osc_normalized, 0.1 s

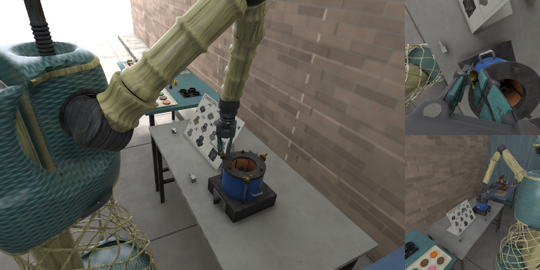R 557 -289 236, 0 1 -100, 51 -86 0, 20. Base. Camera -189 -813 892, 63 56 -54, 68 -74 3

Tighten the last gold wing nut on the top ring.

[-0.001, -0.007, -0.004, -0.008, -0.009, 0.007, 1.00, 0.000, 0.000, 0.000]
